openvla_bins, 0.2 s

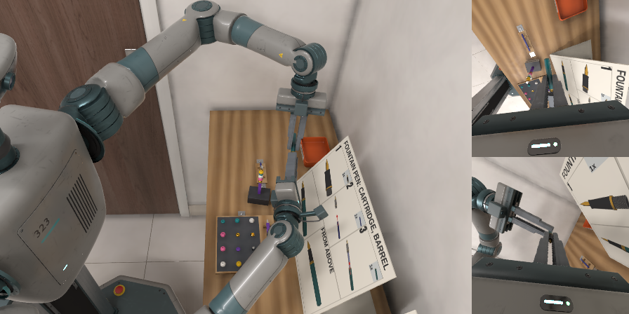R 161 5 1018, 17 -72 67, 26 69 68, 9. L 168 -36 1046, -4 80 60, 99 13 -10, 11. Base. Camera 978, 1 -68 -74

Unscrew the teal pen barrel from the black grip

129 128 128 127 127 128 46 128 128 128 128 128 128 0 128 128 128
